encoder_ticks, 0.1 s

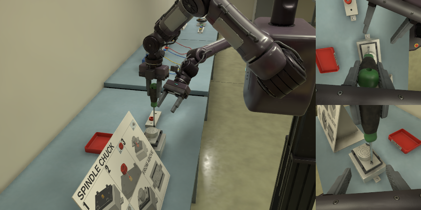R joints 41 72 -63 126 -31 -4 -116, 443 -99 165, 37 70 -61, 88 -47 0, 70. L joints 133 -7 -132 89 -42 43 -95, 483 -46 248, 0 0 -100, -97 23 0, 31. Torso joints 781. Base. Camera 240 1005 741, 19 -87 -45, -98 -21 0
2514,2872,1335,3480,1697,2006,725,70,3559,1972,543,3059,1567,2537,965,31,781,0,0,2048

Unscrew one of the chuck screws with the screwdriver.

2514,2872,1336,3480,1697,2006,726,70,3553,1977,553,3060,1552,2532,696,0,781,0,0,2048
